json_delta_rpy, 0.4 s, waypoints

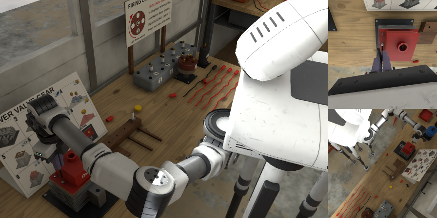R 708 185 214, 0 0 -100, -5 -100 0, 4. Base. Camera 256 667 957, 20 -74 -64, -95 -30 5

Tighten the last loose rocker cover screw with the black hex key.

{"arm": {"position": {"x": 0.7, "y": -0.2, "z": -0.2}, "rotation": {"roll": 0.0, "pitch": 0.0, "yaw": 54.5}, "grip": 0.00}, "base": {"forward": -0.2, "left": -0.2, "turn_left": 0.0}}
